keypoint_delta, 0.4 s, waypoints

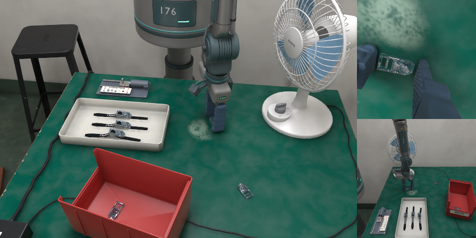R 103 688 789, -2 100 10, -23 -10 97, 52. Camera 1451, 0 67 74, 100 0 0

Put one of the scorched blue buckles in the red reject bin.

R500494500495498519503500486
